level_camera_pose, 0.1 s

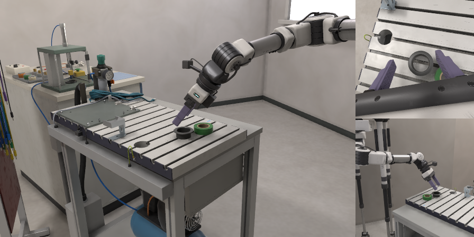R 4 312 878, -56 80 21, 35 -1 94, 80. Camera 1172, -1 34 94, 100 3 0
R501578470444580521535499594080

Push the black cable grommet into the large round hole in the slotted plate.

R503578471445580522536499593080
